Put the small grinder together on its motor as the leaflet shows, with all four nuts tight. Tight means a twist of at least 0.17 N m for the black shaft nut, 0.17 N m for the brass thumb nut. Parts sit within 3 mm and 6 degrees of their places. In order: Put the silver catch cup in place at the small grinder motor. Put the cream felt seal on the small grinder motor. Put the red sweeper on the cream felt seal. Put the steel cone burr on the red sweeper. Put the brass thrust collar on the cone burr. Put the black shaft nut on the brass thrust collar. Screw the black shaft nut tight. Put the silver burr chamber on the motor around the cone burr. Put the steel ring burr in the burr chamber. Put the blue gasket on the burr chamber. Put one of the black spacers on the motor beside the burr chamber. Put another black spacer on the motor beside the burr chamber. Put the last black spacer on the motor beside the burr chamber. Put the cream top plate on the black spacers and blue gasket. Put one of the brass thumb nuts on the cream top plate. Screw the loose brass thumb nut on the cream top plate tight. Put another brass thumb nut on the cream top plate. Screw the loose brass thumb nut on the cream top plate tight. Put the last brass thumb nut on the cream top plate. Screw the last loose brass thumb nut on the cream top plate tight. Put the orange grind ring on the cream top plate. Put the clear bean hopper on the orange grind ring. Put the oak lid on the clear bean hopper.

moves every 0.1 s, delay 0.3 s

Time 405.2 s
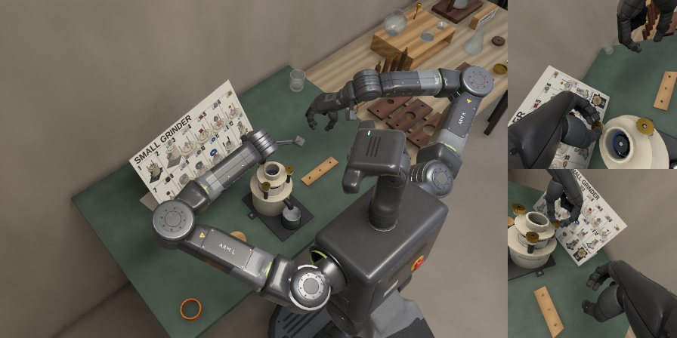C555 R551768479500600500406500534026t515526624i524567625m506567625r490540566l478539560e652728479 L504771450499600499503499400012t517467624i524440625m506440625r490460566l479461560e452723366

L499503500500552499500e506550526
L499503500500557499500
L499503500500559499500t496499500
L500500500500526499500
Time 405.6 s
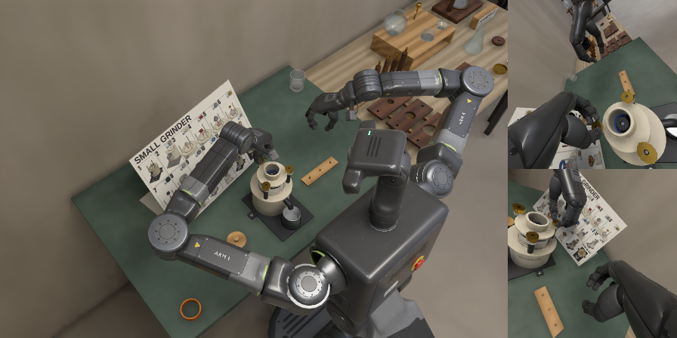C555 R551768479500600500406500534026t515526624i524567625m506567625r490540566l478539560e652728479 L504771450499600500441499419012t516467624i524440625m506440625r490460566l479461560e450733365

L500496500500480499500t495500500
L499496499500450500500
L499496498501445499500
L500497498501446499500t502500500e492479478
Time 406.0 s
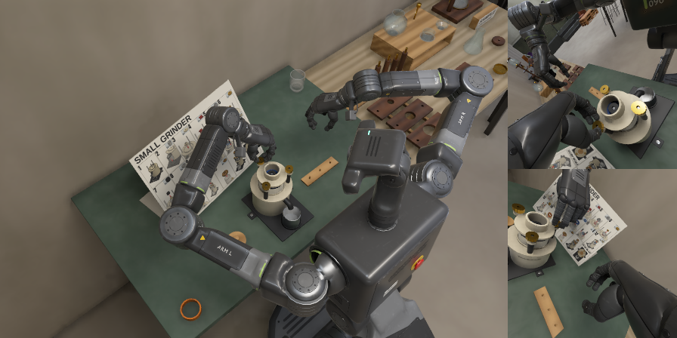C555 R551768479500600500406500533026t515526624i524567625m506567625r490540566l478539560e652728479 L504770450499600500405499470012t516467625i524440625m506440625r490460566l479461560e455744377

L501498499501447499500t503500500
L500499500500447500500e501480499
L500499500500445500500
L500499500501443500500
